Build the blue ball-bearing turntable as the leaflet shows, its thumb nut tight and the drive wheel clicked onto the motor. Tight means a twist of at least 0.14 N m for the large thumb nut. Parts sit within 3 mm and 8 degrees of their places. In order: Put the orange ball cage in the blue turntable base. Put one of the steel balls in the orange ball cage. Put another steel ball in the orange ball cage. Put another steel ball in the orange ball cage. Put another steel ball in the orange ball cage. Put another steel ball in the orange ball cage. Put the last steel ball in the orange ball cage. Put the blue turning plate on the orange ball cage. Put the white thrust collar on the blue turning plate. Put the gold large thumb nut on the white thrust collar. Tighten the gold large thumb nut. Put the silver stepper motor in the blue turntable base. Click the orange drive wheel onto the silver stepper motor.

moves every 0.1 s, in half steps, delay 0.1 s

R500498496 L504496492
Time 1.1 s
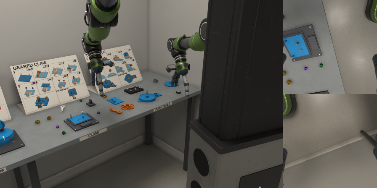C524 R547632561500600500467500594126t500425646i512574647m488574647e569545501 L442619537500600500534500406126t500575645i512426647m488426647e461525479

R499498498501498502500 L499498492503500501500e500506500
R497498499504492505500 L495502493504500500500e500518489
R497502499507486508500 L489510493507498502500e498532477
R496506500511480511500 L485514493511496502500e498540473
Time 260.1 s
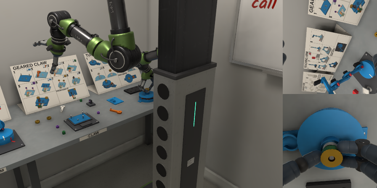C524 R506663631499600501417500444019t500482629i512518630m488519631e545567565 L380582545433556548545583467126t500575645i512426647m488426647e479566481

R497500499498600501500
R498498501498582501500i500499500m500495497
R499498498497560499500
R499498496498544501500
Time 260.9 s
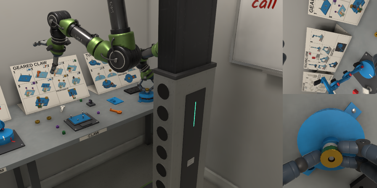C524 R506663631500600500401500516020t500482629i512518630m488518630e537566575 L380582545432556548545583467126t500575645i512426647m488426647e479566481

R499500498499534503500
R499498498499534503500i500497500m500497500
R499498498498534501500
R499498498500534500500
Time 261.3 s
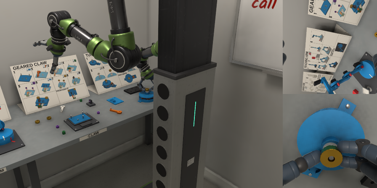C524 R506663631499600500406499535019t500482629i512518630m488518630e536565577 L380582545433556548545583467126t500575645i512426647m488426647e479566481

R499500498500538500500
R497500499500558500500
R497500499500576500500
R498500501500572500500m500495498
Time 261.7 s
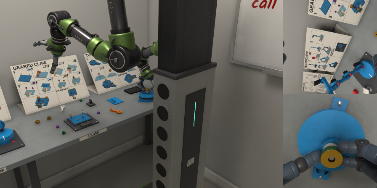C524 R505663630500600500419500558019t500482629i512517631m488519631e535565579 L380582545433556548545583467126t500575645i512426647m488426647e479566481

R500500500500558500500
R500500500498542501500
R500498500499536503500
R500498500501534502500
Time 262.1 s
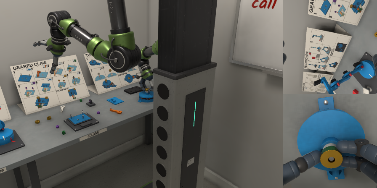C524 R505664630500600500442500582019t500482629i512517631m488519630e535564582 L380582545433556548545583467126t500575645i512426647m488426647e479566481

R500498500500536500500
R500498500500536500500
R500498500500536500500
R500498500500534500500
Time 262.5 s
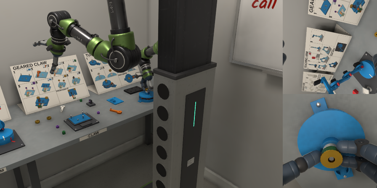C524 R505663630500600500458500591019t500482629i512517631m488519631e536564582 L380582545433556548545583467126t500575645i512426647m488426647e479566481

R500498500500534500500
R502498499500534500500
R502498499501538502500
R500500500501556502500
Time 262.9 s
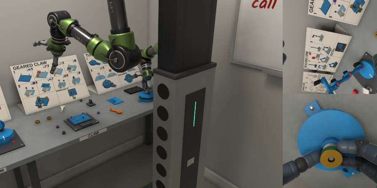C524 R505663630500600500479500598019t500482629i512517631m488518630e537564582 L380582545433556548545583467126t500575645i512426647m488426647e479566481

R497500499501578502500
R497500499500594500500
R498498501498598501500
R502498499498580501500
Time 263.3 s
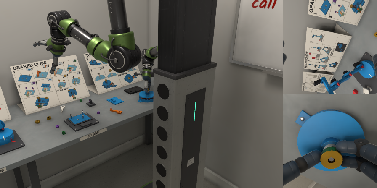C524 R504663630500600501523499597019t500482629i512517631m488519631e540565580 L380582545433556548545583467126t500575645i512426647m488426647e479566481

R502498499499560503500
R502500499501542502500
R502500499500536500500
R501500497500534500500
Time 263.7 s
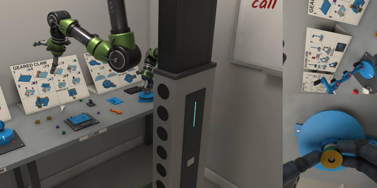C524 R504663631500600500555500583019t500482629i512517631m488519631e543566575 L380582545433556548545583467126t500575645i512426647m488426647e479566481

R501500497500538500500
R501500497500556500500
R501498497500574500500
R501498497501572502500
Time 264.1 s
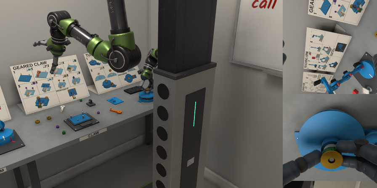C524 R504664631500600500575500566019t500482629i512517631m488519631e545567572 L380582545433556548545583467126t500575645i512426647m488426647e479566481

R502498499501558502500
R502498499501542502500t500504499i500498499m500494497
R501500497500536500500
R501500497500534500500
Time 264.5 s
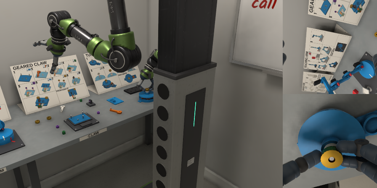C524 R504663631500600500593500538019t500482629i512517631m488519631e547567566 L380582545433556548545583467126t500575645i512426647m488426647e479566481

R501500497500538500500
R503498497502556499500
R501498497502574499500
R502498499503572501500
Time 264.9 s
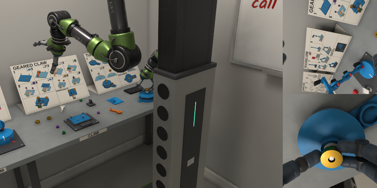C524 R504663631500600500599500512019t500482630i512517631m488519630e549568562 L380582545433556548545583467126t500575645i512426647m488426647e479566481

R500500500501556502500
R500500500501542502500
R499500498500536500500
R499500498500534500500
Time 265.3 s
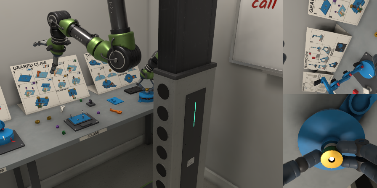C524 R505663631499600500598500479019t500482630i512517631m488519630e551568557 L380582545433556548545583467126t500575645i512426647m488426647e479566481

R499500498502536499500
R499500498502550499500
R499500498500566500500
R500502500500568500500
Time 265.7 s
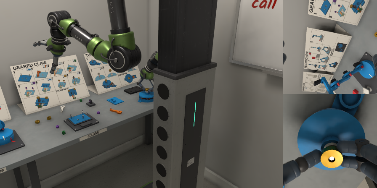C524 R505663631500600500590500455019t500482630i512518631m488519630e552567554 L380582545433556548545583467126t500575645i512426647m488426647e479566481

R499502498500558500500
R499500498502536499500
hold
hold
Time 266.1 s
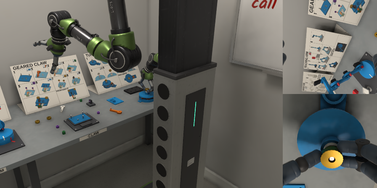C524 R505664631500600500572500430019t500482630i512518631m488519630e554567552 L380582545432556548545583467126t500575645i512426647m488426647e479566481

hold
R499500498500500500500
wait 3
Rt500502499i500498499m500498499
Rt500501500i500499500m500499500
Rt500498500i500501500m500501500
Rt500497500i500503500m500503500
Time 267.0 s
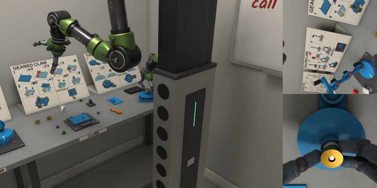C524 R505664631500600500571501429020t500482630i512519631m488519630e554567552 L380582545432556548545583467126t500575645i512426647m488426647e479566481

Rt500496500i500504500m500504500
Rt500494500i500505500m500505500
Rm500502500
Rt500498499i500501499m500501500
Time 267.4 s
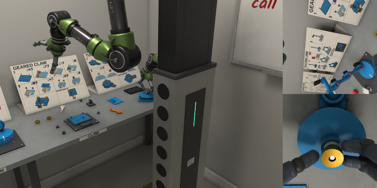C524 R504664631500600500571500430030t500476630i512524631m488523630e554567552 L380582545433556548545583467126t500575645i512426647m488426647e479566481

R502498499500490500500
R502500499500472500500
R502500499500446500500
R502500499500420500500
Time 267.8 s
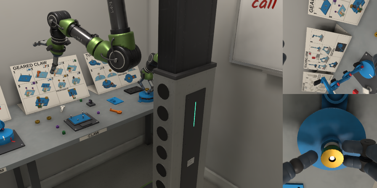C524 R504664631500600500577500436032t500475629i512524630m488524630e554567552 L380582545433556548545583467126t500575645i512426647m488426647e479566481

R502498499500400500500
R501498497501384502500
R499496498501376502500
R499498498501372502500
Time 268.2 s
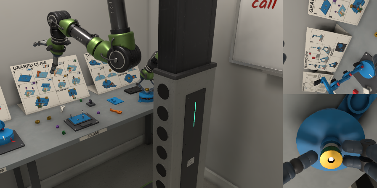C524 R505664631501600500599500489031t500475629i512524630m488524630e551568557 L380582545433556548545583467126t500575645i512426647m488426647e479566481

R499498498500372500500
R501498497500372500500
R503498497497372499500
R503498497497370499500
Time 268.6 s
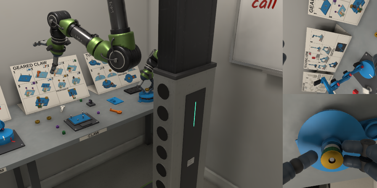C524 R504664631499600502580500559031t500475629i512524630m488524630e547567568 L380582545433556548545583467126t500575645i512426647m488426647e479566481

R503500497499370498500
R503500497499370498500
R503498497499372498500
R504498499499372496500
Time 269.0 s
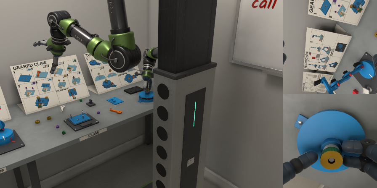C524 R505664630498600501527499596031t500475629i512524630m488524630e541566578 L380582545433556548545583467126t500575645i512426647m488426647e479566481

R504498499501372497500
R502498499501372497500
R503498497501372497500
R501498497499372498500
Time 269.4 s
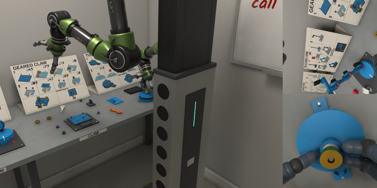C524 R505664630499600501446499584031t500475629i512524630m488524630e536564582 L380582545433556548545583467126t500575645i512426647m488426647e479566481

R503498497499372498500
R504500499500372500500
R502498499502372499500
R500498500502372499500
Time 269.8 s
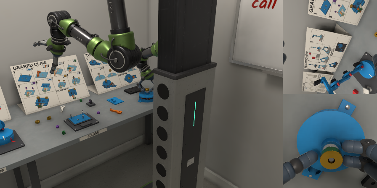C524 R506664630499600500403499525031t500475629i512524630m488524630e536565577 L380582545433556548545583467126t500575645i512426647m488426647e479566481

R500496500502372499500
R502498499502372499500
R503498501502372499500
R500500500502372499500
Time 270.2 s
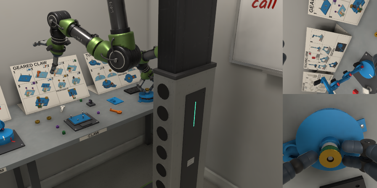C524 R505664631499600499412499452031t500475629i512524630m488524630e542567569 L380582545433556548545583467126t500575645i512426647m488426647e479566481

R501498502503372501500
R500498500503372501500
R502498499503374501500
R499500498501380502500
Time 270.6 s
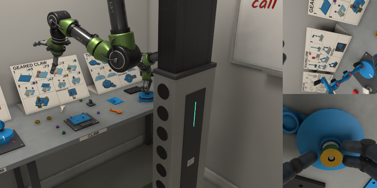C524 R505664631501600499469499405031t500475629i512524630m488524630e550568559 L380582545433556548545583467126t500575645i512426647m488426647e479566481

R499500498501396504500
R498498501501416504500
R500498500503442503500
R501498502503468501500
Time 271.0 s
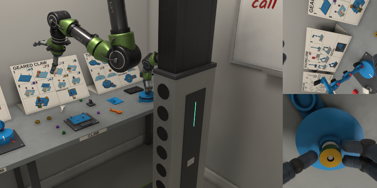C524 R505664631500600499527499404031t500475629i512524630m488524630e554567553 L380582545433556548545583467126t500575645i512426647m488426647e479566481

hold
hold
hold
hold
R501498497t500505500i500495500m500495500
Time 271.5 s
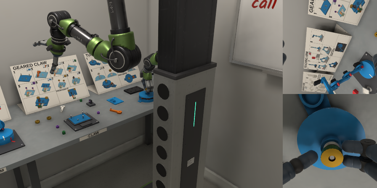C524 R505664632500600500536500407031t500475629i512524630m488524630e555567552 L380582545433556548545583467126t500575645i512426647m488426647e479566481

R503496497
hold
R503496497t500505500i500495500m500496500
Rt500500501i500495500m500496500
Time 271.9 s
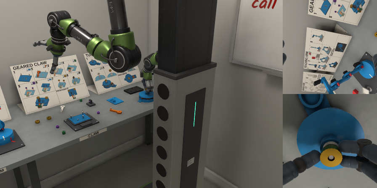C524 R505663631500600500536500407023t500480629i512520630m488519630e555567552 L380582545433556548545583467126t500575645i512426647m488426647e479566481

Rt500499500i500501500m500498500
Rt500503498i500499499m500500499
R500498500t500506497i500498498m500499499
Rt500505498
Rt500503498i500498499
hold
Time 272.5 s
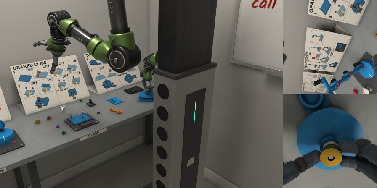C524 R505663631500600500536500407021t500481629i512519630m488518630e555567552 L380582545433556548545583467126t500575645i512426647m488426647e479566481

hold
Rt500504499i500497499m500498499
R501498497500502500500
R501498497500514500500
R503498497500530500500t500504498
R503500497500554500500m500497499
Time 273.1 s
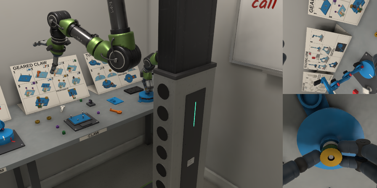C524 R505663631500600500532500405020t500481629i512518630m488518630e555567552 L380582545433556548545583467126t500575645i512426647m488426647e479566481

R503500497500572500500
R504500499500588500500
R506498498502596499500t500505497
R506498498502602499500
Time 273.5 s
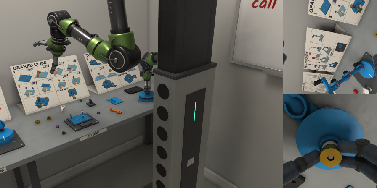C524 R505663631500600499492499400020t500480629i512518630m488517630e554567555 L380582545433556548545583467126t500575645i512426647m488426647e479566481

R503498497502602499500
R503498497500602500500t500504498i500499500
R503500497500602500500t500503499
R502500499499604498500
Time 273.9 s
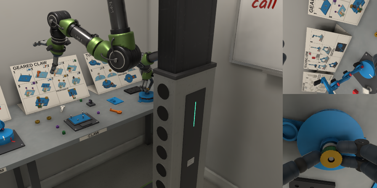C524 R506663631499600500443500418020t500481629i512517630m488519631e549568561 L380582545433556548545583467126t500575645i512426647m488426647e479566481

R500500500499604498500m500496498
R502498499497602499500
R502498499498602501500
R502498499498602501500t500504499m500495498
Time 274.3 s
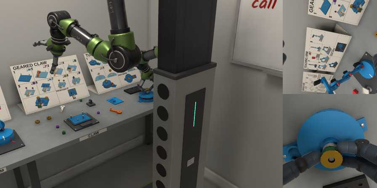C524 R506663631499600500404499471020t500481629i512517630m488519631e542567568 L380582545433556548545583467126t500575645i512426647m488426647e479566481

R501498497498602501500t500504498
R501498497497602499500i500498499
R501498497498602501500
R500500500498602501500
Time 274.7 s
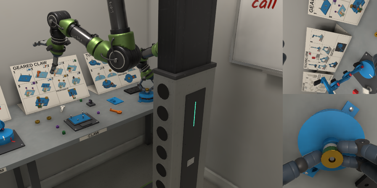C524 R506663630500600500405499530020t500482629i512518630m488519630e537566575 L380582545433556548545583467126t500575645i512426647m488426647e479566481

R502500499498602501500
R502500499498604501500
R502500499500604500500
R500500500498604501500
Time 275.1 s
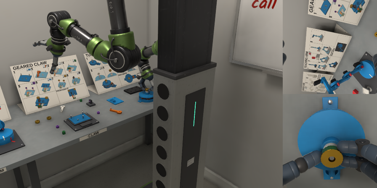C524 R505663630500600500438499579019t500482628i512518630m488519630e536564581 L380582545433556548545583467126t500575645i512426647m488426647e479566481

R500500500498602501500
R500500500501602502500
R500500500501602502500
R499500498501604502500
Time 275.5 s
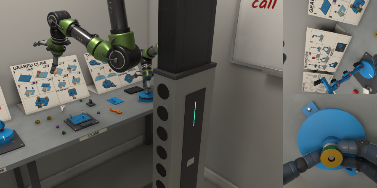C524 R505664630500600500493500600020t500482629i512518630m488518630e538564582 L380582545433556548545583467126t500575645i512426647m488426647e479566481

R498498501501600502500
R500498500501582502500
R500498500501560502500
R500498500501542502500
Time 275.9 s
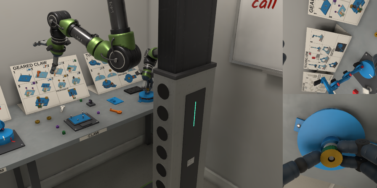C524 R505663630500600500545500589020t500481629i512518630m488518630e542566577 L380582545433556548545583467126t500575645i512426647m488426647e479566481

R500498500500536500500
R502498499500534500500
R501500497500534500500
R501500497501534502500
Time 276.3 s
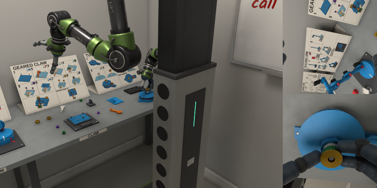C524 R505663630500600500562500579020t500481629i512517630m488519630e544566574 L380582545433556548545583467126t500575645i512426647m488426647e479566481

R501498497501534502500
R502498499500534500500
R502500499500534500500
R500500500500534500500
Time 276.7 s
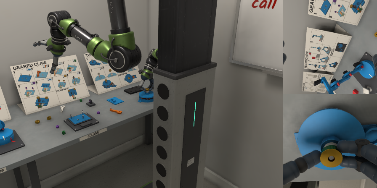C524 R505663630500600500577500563020t500481629i512518630m488518630e545567571 L380582545432556548545583467126t500575645i512426647m488426647e479566481

R500500500501534502500
R502498499500534500500
R502498499500534500500t500503499m500495497
R502500499500536500500
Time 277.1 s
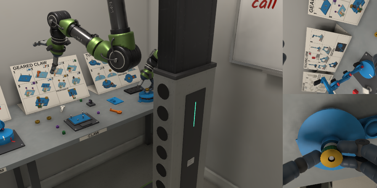C524 R505663631500600500588500547020t500481629i512518630m488518630e547567568 L380582545433556548545583467126t500575645i512426647m488426647e479566481

R501500497502536499500
R501498497503534501500
R499498498500538500500
R499500498500556500500
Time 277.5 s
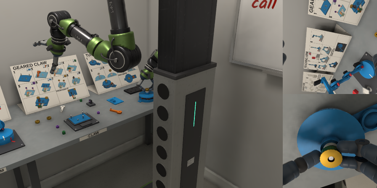C524 R505663631500600500596500528020t500481629i512518630m488518629e548568564 L380582545433556548545583467126t500575645i512426647m488426647e479566481

R499500498500578500500
R499500498500594500500
R502500499503596501500
R501498497503578501500
